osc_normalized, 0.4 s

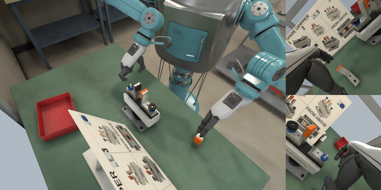R 503 -79 143, -1 0 -100, 94 -35 -1, 33, tips 16 14 110, 15 81 114, 6 44 74. L 533 259 133, 0 0 -100, -94 35 0, 96, tips 15 12 123, 21 -106 124, 4 -106 125. Base. Camera 885 196 622, -53 -31 -79, -52 86 1

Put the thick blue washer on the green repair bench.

[0.186, 0.070, -0.123, 0.000, 0.000, 0.000, 0.56, 0.006, 0.032, -0.004, 0.010, -0.048, -0.012, 0.000, 0.000, -0.008, 0.000, 0.000, 0.000, 0.000, 0.000, 0.000, -1.00, 0.000, 0.000, 0.000, 0.000, 0.000, 0.000, 0.000, 0.000, 0.000, 0.000, 0.000, 0.000]
